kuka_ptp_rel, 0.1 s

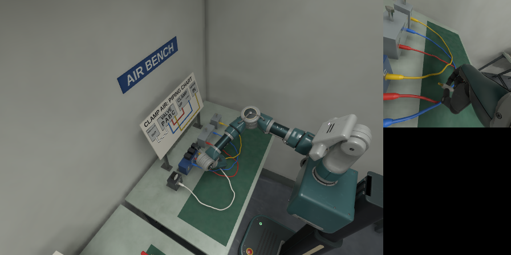R joints 92 12 -112 86 -88 107 11, 496 -49 53, 12 -7 -99, -43 -90 1, 1, tips 18 35 106, 19 56 108, 6 46 62, -10 43 55, -22 42 51. Torso joints 677. Base. Camera 225 516 1081, 41 -54 -74, -84 -55 -7

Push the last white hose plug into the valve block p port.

PTP_REL {A1 -0.07, A2 -2.95, A3 -0.41, A4 -2.72, A5 -2.20, A6 -0.83, A7 -4.95}
GRIP(0.0)
SET_thumb({thumb_x 0.9, thumb_y 1.9, thumb_z -0.9})
SET_index({index_x 1.3, index_y -1.1, index_z -1.1})
